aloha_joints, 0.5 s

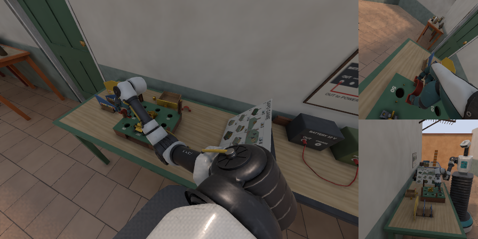R joints 43 4 86 20 -88 -13, 631 -205 170, 2 10 -99, 94 33 5, 28, tips 15 16 124, 16 73 125, 6 45 62, -10 43 56, -22 42 51. Torso joints 326. Base. Head -46 46. Camera 73 -61 665, 45 -50 -74, -72 -70 4
[0.745, 0.078, 1.497, 0.357, -1.540, -0.224, 0.29, 0.015, 0.016, 0.124, 0.016, 0.073, 0.125, 0.006, 0.045, 0.062, -0.010, 0.043, 0.056, -0.022, 0.042, 0.051, 0.326, 0.000, 0.000, 0.000, -0.800, 0.801]

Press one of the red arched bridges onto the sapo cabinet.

[0.674, -0.016, 1.451, 0.202, -1.458, -0.321, 0.13, 0.016, 0.034, 0.121, 0.018, 0.056, 0.122, 0.006, 0.045, 0.063, -0.010, 0.043, 0.056, -0.022, 0.042, 0.051, 0.326, 0.000, 0.000, 0.000, -0.799, 0.801]
